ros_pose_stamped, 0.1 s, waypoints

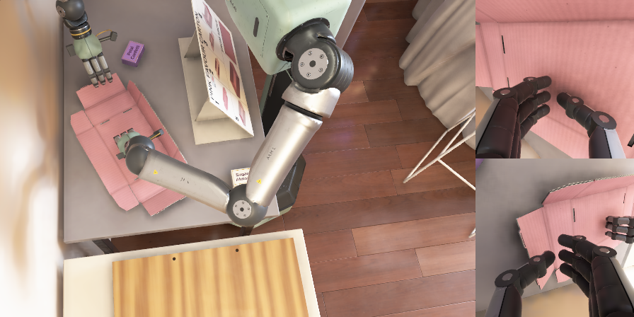R 485 -233 76, -1 53 -85, -1 85 53, 4, tips 0 -9 143, 23 14 147, 0 13 146, -23 13 146. L 490 1 24, 6 -50 -86, -10 86 -50, 7, tips 0 12 144, 23 -13 147, 0 -13 147, -23 -13 146. Base. Camera 535 605 1285, -24 -31 -92, -89 45 8
right_pose: {position: {x: 0.4847, y: -0.2335, z: 0.0756}, orientation: {x: 0.008, y: -0.962, z: -0.274, w: 0.005}}
right_gripper: {position: 0.0038}
right_thumb: {thumb_x: 0.0000, thumb_y: -0.0086, thumb_z: 0.1426}
right_index: {index_x: 0.0230, index_y: 0.0136, index_z: 0.1469}
right_middle: {middle_x: 0.0000, middle_y: 0.0129, middle_z: 0.1464}
right_ring: {ring_x: -0.0230, ring_y: 0.0132, ring_z: 0.1463}
left_pose: {position: {x: 0.4903, y: 0.0006, z: 0.0236}, orientation: {x: -0.055, y: 0.964, z: -0.259, w: 0.018}}
left_gripper: {position: 0.0074}
left_thumb: {thumb_x: 0.0000, thumb_y: 0.0118, thumb_z: 0.1437}
left_index: {index_x: 0.0230, index_y: -0.0134, index_z: 0.1469}
left_middle: {middle_x: 0.0000, middle_y: -0.0132, middle_z: 0.1469}
left_ring: {ring_x: -0.0230, ring_y: -0.0130, ring_z: 0.1464}
base: {forward: 0.0000, left: 0.0000, turn_left: 0.000}

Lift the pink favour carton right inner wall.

right_pose: {position: {x: 0.4889, y: -0.2693, z: 0.0556}, orientation: {x: 0.007, y: -0.960, z: -0.278, w: 0.005}}
right_gripper: {position: 0.0114}
right_thumb: {thumb_x: 0.0000, thumb_y: -0.0153, thumb_z: 0.1445}
right_index: {index_x: 0.0230, index_y: 0.0153, index_z: 0.1469}
right_middle: {middle_x: 0.0000, middle_y: 0.0154, middle_z: 0.1464}
right_ring: {ring_x: -0.0230, ring_y: 0.0148, ring_z: 0.1463}
left_pose: {position: {x: 0.4893, y: 0.0034, z: 0.0119}, orientation: {x: -0.056, y: 0.965, z: -0.256, w: 0.017}}
left_gripper: {position: 0.0324}
left_thumb: {thumb_x: 0.0000, thumb_y: 0.0374, thumb_z: 0.1504}
left_index: {index_x: 0.0230, index_y: -0.0132, index_z: 0.1469}
left_middle: {middle_x: 0.0000, middle_y: -0.0131, middle_z: 0.1469}
left_ring: {ring_x: -0.0230, ring_y: -0.0135, ring_z: 0.1465}
base: {forward: 0.0000, left: 0.0001, turn_left: 0.000}
